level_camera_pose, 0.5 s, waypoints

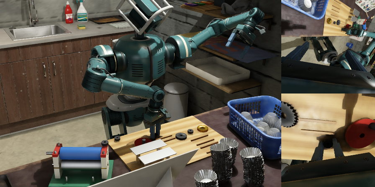R 68 826 1344, 0 100 0, -67 -1 -74, 27. L 478 505 1625, -51 79 -35, -72 -61 -32, 110. Base. Camera 851, 0 42 91, 100 0 0
R517706586500600500433499426027 L620626656449579465428439468110 B500500500

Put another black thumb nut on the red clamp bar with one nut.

R517702586500600499432500426000 L620626656449579465427439468110
